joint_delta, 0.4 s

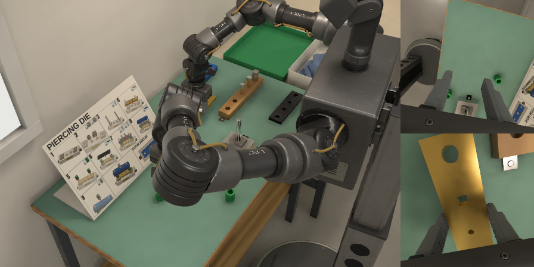R joints 92 11 -124 72 -59 11 69, 598 -165 911, 0 0 -100, -100 9 0, 56. L joints 137 56 -126 132 -77 22 63, 390 370 1155, 0 0 -100, 99 -13 0, 44. Torso joints 828. Base. Camera -41 1043 2119, 33 -63 -70, -89 -45 -2

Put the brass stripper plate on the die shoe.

R572500575685431471663489 L504502500503498502501500 T499 B500500500
